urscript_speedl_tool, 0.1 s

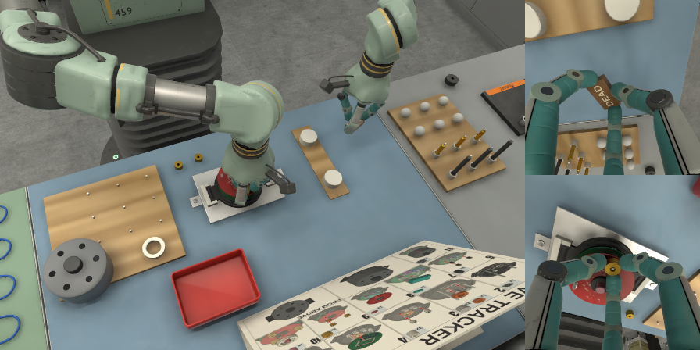R 21 662 360, 0 100 0, -95 0 -32, 17, tips 0 -16 146, 14 10 146, -14 10 146. L 255 640 538, 0 100 0, -70 1 72, 27, tips 0 7 146, 27 -12 148, -26 -11 148. Base. Camera 721, 7 86 51, 100 -8 0

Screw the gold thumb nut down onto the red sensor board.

speedl(in_tool([0.000, 0.000, 0.000, 0.00, 0.00, 0.00]), a=5) # right
rq_move(218) # right
set_thumb([0.000, 0.000, 0.000]) # right
set_index([0.000, 0.000, 0.000]) # right
set_middle([0.000, 0.000, 0.000]) # right
speedl(in_tool([0.000, 0.000, 0.000, 0.00, 0.00, 0.00]), a=5) # left
rq_move(235) # left
set_thumb([0.000, 0.000, 0.000]) # left
set_index([0.000, 0.000, 0.000]) # left
set_middle([0.000, 0.000, 0.000]) # left
set_base([0.000, 0.000, 0.00])
